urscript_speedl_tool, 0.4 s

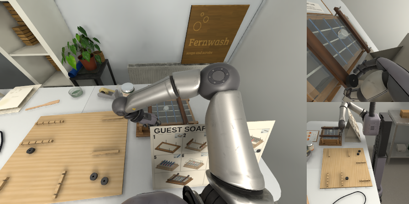R -14 459 249, 0 100 0, 100 0 7, 36, tips 13 15 105, 19 64 105, 5 64 105, -8 33 56. Base. Head -6 49. Camera 563, 0 75 66, 100 0 0

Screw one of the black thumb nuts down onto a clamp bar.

speedl(in_tool([0.001, 0.000, 0.004, 0.00, 0.00, 0.00]), a=5)
rq_move(166)
set_thumb([0.000, 0.012, 0.000])
set_index([0.000, -0.013, 0.000])
set_middle([0.001, -0.014, 0.000])
set_ring([0.000, 0.000, 0.000])
set_base([0.000, 0.000, 0.000])
set_head([0.00, 0.00])
